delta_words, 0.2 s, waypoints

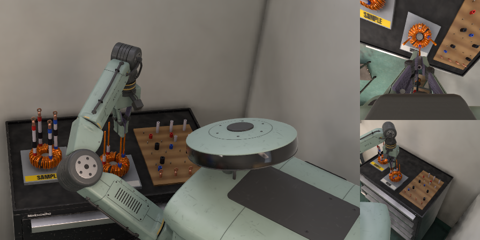R -68 1054 1479, 0 100 0, 80 0 59, 6. Base. Camera 1244, 6 56 83, 99 -10 0

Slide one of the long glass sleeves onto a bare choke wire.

R down 5 away 1 close 6 B500500500
